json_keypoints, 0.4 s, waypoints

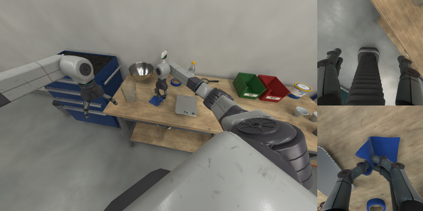R 589 -431 81, 0 0 -100, 91 41 0, 0, tips 0 -7 145, 12 10 146, -12 11 146. L 554 -12 236, 0 0 -100, 0 -100 0, 126, tips 0 75 145, 12 -74 147, -12 -74 147. Camera 81 -47 683, 54 -39 -75, -56 -83 2
{"right": {"points": [589.0, -430.3, 201.1, 579.6, -434.6, 81.1, 597.8, -426.5, 81.1], "thumb": [0.0, -6.6, 145.5], "index": [11.5, 9.6, 146.0], "middle": [-11.5, 10.9, 145.7]}, "left": {"points": [554.7, -12.1, 356.1, 554.4, -84.9, 235.9, 554.4, 61.2, 236.2], "thumb": [0.0, 75.2, 145.4], "index": [11.5, -74.1, 146.5], "middle": [-11.5, -74.1, 146.5]}}

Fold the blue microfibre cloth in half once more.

{"right": {"points": [619.9, -415.6, 179.7, 610.8, -420.0, 59.7, 629.1, -411.9, 59.7], "thumb": [0.0, 20.3, 128.2], "index": [11.5, -11.1, 136.2], "middle": [-11.5, -9.4, 136.5]}, "left": {"points": [554.3, -12.1, 356.1, 554.2, -85.0, 236.0, 554.1, 61.1, 236.1]}}
